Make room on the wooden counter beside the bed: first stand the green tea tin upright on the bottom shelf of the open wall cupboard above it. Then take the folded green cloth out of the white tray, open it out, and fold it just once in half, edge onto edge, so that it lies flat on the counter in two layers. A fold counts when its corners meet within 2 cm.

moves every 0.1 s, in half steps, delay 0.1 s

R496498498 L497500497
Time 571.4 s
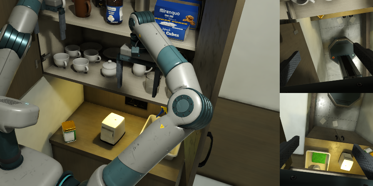C535 R506649468500600500406500534128e540612395 L405635547500600500594500466128e396608473

R482504505500510500500
R457510519501524503500
R435518531503538503500e466478524
R420520539504548506500e457474529
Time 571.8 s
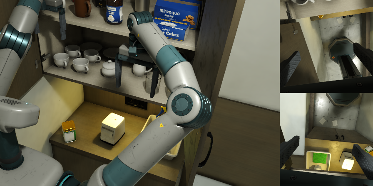C535 R502650470499600500409499542128e538610397 L406635547500600500594500466128e396608472

R415522542504552506500
R413524541504552506500e463484541 L493498497
R415526542504552506500e467490547
R418528543504552506500
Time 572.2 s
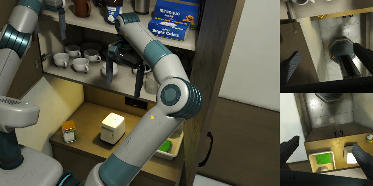C535 R490654476497600503424496565128e531607402 L405634547500600500594500466128e396608472

R419534546503552508500e469496552
R420538548505552509500e474502554
R420544548505552509500
R424548550504552511500
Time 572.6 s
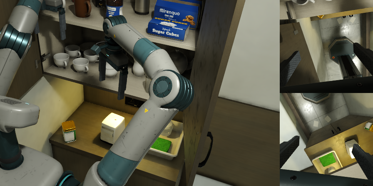C535 R478660484495600506446492584128e526606409 L406635547500600500594500466128e396608472

R426554551506552511500
R430560550505550513500
R436568553507550514500e464496537
R441578555507550514500
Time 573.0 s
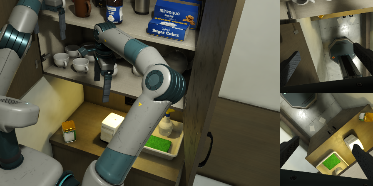C535 R467669492491599510471488595128e521605415 L405634547500600500594500466128e396608472

R444582559507550514500e473508547
R445584561506550516500e484520558
R445584561506550516500e481522559
R445584561506550516500
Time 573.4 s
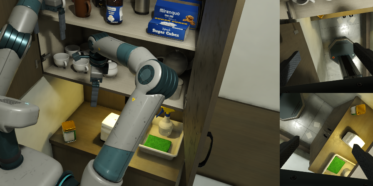C535 R459682502487598516498484599128e517607422 L405634547500600500594500466128e396608472

R446582559506550516500
R446582559506550516500
R446582559509550515500
R445584561509550515500
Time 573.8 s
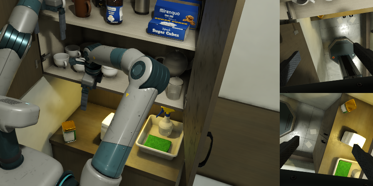C535 R451695511484596522525482595128e510608430 L405635547500600500594500466128e396608472

R454568550508542512500e436502547
R470544533e455502533
Re475502518
hold
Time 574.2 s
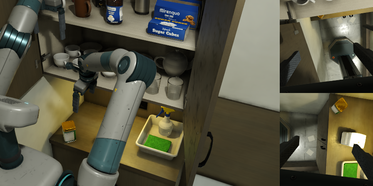C535 R445703518484595528543481588128e502608435 L405635547500600500594500466128e396608472

hold
hold
R500498496500500500500
hold
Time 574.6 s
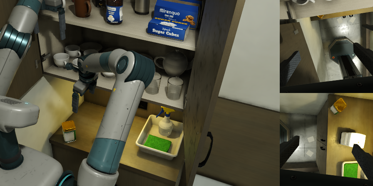C535 R445704518484595528543481588128e502607434 L405634547500600500594500466128e396608472

R498500499
R498506499 L499506497e498512510
R499516497e501522507 L500516496e498522510
R500528496e502536505 L500530496e498536510
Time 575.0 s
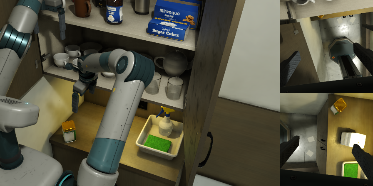C535 R445705518484595528543481588128e502608435 L405635547500600500594500466128e396609472

R500542496e502550505 L500544496e498550510
R501556498e501558507 L500558496e501558507
R501566498e501564509 L498566495e506562502
R499568497e501566509 L498568495e506564502
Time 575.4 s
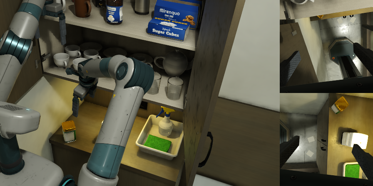C535 R445712518484595528543481588128e502615435 L405643547500600500594500466128e397616472

R499564497e501566507 L497564497e504566506
R499560497e501566507 L500560496e501566509
R499558497e501564507 L500560496e500566511
R499556497e502564505 L500556496e497566512
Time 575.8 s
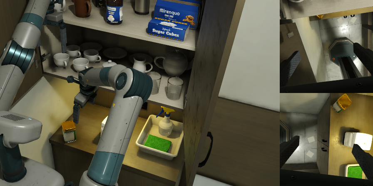C535 R445722518484595528543481588128e502625435 L405653547500600500594500466128e398625471

R499556497e502564505 L499558497e497566512
R499558497e502564505 L499558497e498566510
R499556497e502564505 L499558497e497566512
R499556497e502564505 L500558496e498564510
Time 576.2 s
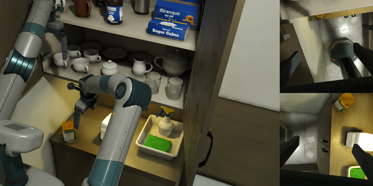C535 R445731518484595528543481588128e502634435 L405662547500600500594500466128e398634471

R499556497e502564505 L500556496e498564510
R499556497e502564505 L498556495e498564510
R499558497e502564505 L498558495e498564510
R499558497e502564505 L499558497e498566510
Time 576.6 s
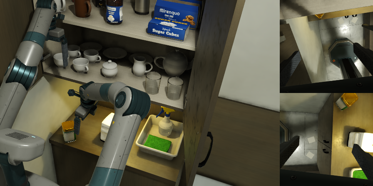C535 R445740518484595528543481588128e502643435 L405671547500600500594500466128e398643471

R499556497e502564505 L499556497e497564512
R499554497e502562505 L499554497e497564512
R499552497e502562505 L500554496e495564511
R501548498e504562502 L500550496e491566516
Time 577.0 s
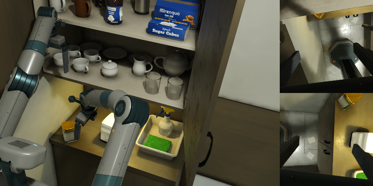C535 R445748518484595528543481588128e502649435 L405679547500600500594500466128e398649471

R502538496e502556501 L500540496e488562519
R502526496e502540501 L497526497e490546518
hold
R499504497
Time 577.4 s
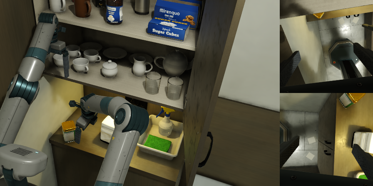C535 R445754518484595528543481588128e502658435 L405685547500600500594500466128e396659472

hold
L500500496
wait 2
R499500497e513514510
Re533528519
